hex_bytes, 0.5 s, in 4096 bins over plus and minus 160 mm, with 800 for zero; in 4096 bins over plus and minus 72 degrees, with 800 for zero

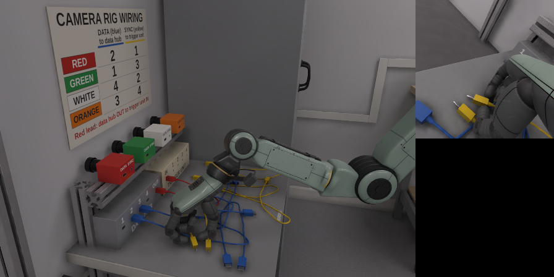R -38 511 639, 0 99 -16, -97 -4 -25, 9, tips 22 36 128, 23 77 131, 8 52 90, -13 48 80. Camera 512, 0 36 93, 100 0 0

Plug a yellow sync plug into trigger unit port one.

800800800800800800FA87FC8367FD8097B9800800800800800800800
